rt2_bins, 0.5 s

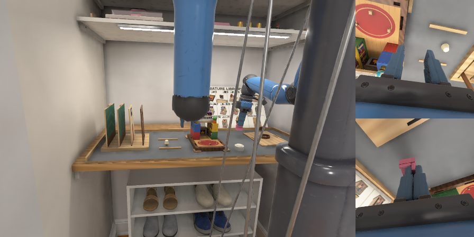R 527 -163 89, 4 13 -99, -96 28 0, 6. L 423 149 116, 14 0 -99, 1 100 0, 39. Base. Camera -384 322 328, 96 -15 -22, -15 -99 2

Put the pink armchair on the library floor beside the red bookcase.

0 94 147 131 127 127 65 239 140 184 97 128 122 128 159 128 128 128
